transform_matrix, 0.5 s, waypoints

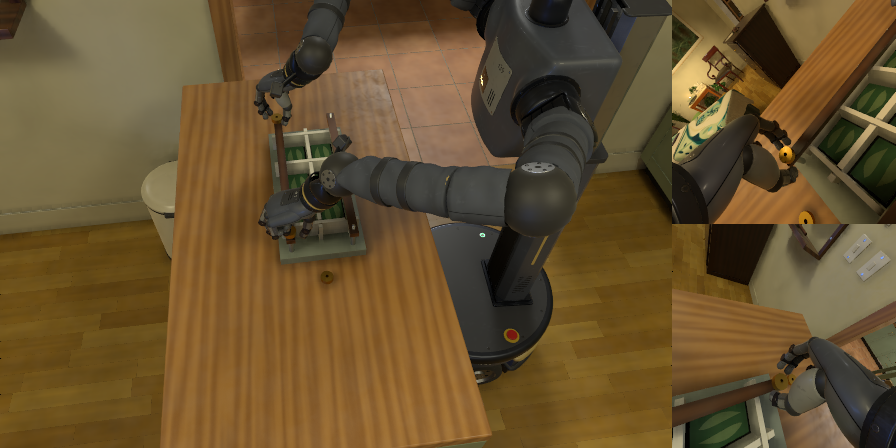R 587 -56 90, 0 0 -100, 79 -61 0, 34, tips 15 23 125, 24 71 126, 6 71 126, -10 41 65, -22 40 58. L 558 277 89, -1 1 -100, -97 26 1, 33, tips 15 -22 124, 24 -71 126, 7 -71 125, -10 -41 64, -22 -39 57. Base. Camera 512 916 930, -4 -61 -79, -100 7 0
right matrix: 0.608 0.794 0.002 0.587 0.794 -0.608 0.003 -0.056 0.003 0.000 -1.000 0.090; gripper: 0.034; thumb: 0.015 0.023 0.125; index: 0.024 0.071 0.126; middle: 0.006 0.071 0.126; ring: -0.010 0.041 0.065; little: -0.022 0.040 0.058
left matrix: -0.260 -0.966 -0.008 0.558 -0.966 0.260 0.006 0.277 -0.003 0.009 -1.000 0.089; gripper: 0.033; thumb: 0.015 -0.022 0.124; index: 0.024 -0.071 0.126; middle: 0.007 -0.071 0.125; ring: -0.010 -0.041 0.064; little: -0.022 -0.039 0.057
base: 0.000 0.000 0.000

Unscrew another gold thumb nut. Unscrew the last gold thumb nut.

right matrix: 0.959 0.283 0.002 0.587 0.283 -0.959 -0.001 -0.056 0.001 0.002 -1.000 0.090; gripper: 0.033; ring: -0.010 0.041 0.066; little: -0.021 0.040 0.059
left matrix: -0.799 -0.601 -0.001 0.560 -0.601 0.799 0.000 0.279 0.001 0.001 -1.000 0.089; gripper: 0.034; ring: -0.010 -0.040 0.066; little: -0.021 -0.040 0.059
